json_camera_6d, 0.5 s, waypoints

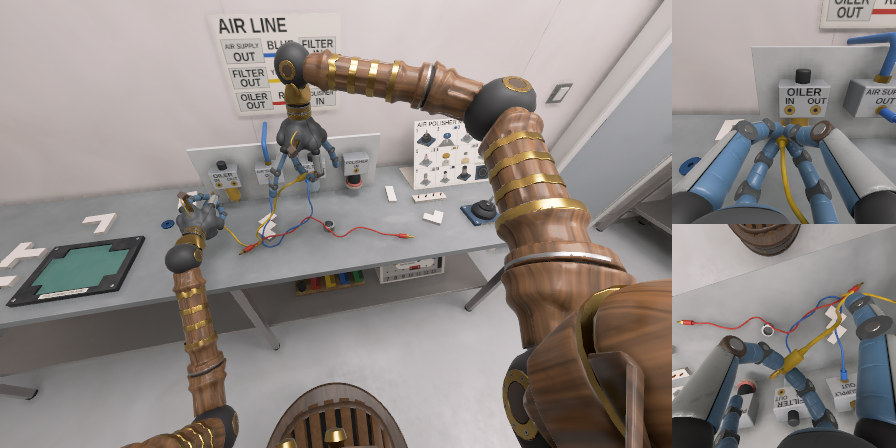R -89 -143 683, 0 69 73, -65 -55 52, 10, tips 0 -13 162, 116 0 177, 0 16 162, -116 0 177. L -449 -85 801, -18 -63 76, 68 -64 -36, 11, tips 0 11 177, 14 0 178, 1 -19 178, -15 0 178. Base. Camera 670, 0 -69 -73
{"right": {"position": [-0.089, -0.143, 0.683], "rotation": [-0.760, 0.473, -0.446, -0.650, -0.551, 0.523], "gripper": 0.010, "thumb": [0.000, -0.013, 0.162], "index": [0.116, 0.000, 0.177], "middle": [0.000, 0.016, 0.162], "ring": [-0.116, 0.000, 0.177]}, "left": {"position": [-0.449, -0.085, 0.801], "rotation": [-0.710, -0.451, -0.541, 0.681, -0.637, -0.362], "gripper": 0.011, "thumb": [0.000, 0.011, 0.177], "index": [0.014, 0.000, 0.178], "middle": [0.001, -0.019, 0.178], "ring": [-0.015, 0.000, 0.178]}, "base": [0.000, 0.000, 0.000]}

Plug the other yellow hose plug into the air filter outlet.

{"right": {"position": [-0.088, -0.143, 0.683], "rotation": [-0.760, 0.472, -0.447, -0.650, -0.552, 0.522], "gripper": 0.000, "thumb": [0.000, 0.003, 0.149], "index": [0.115, 0.000, 0.177], "middle": [0.000, -0.010, 0.141], "ring": [-0.116, 0.000, 0.177]}, "left": {"position": [-0.450, -0.085, 0.802], "rotation": [-0.710, -0.452, -0.540, 0.680, -0.637, -0.361], "gripper": 0.000, "thumb": [0.002, -0.005, 0.166], "index": [-0.020, -0.007, 0.153], "middle": [0.001, 0.019, 0.148], "ring": [0.018, -0.006, 0.154]}, "base": [0.000, 0.000, 0.000]}
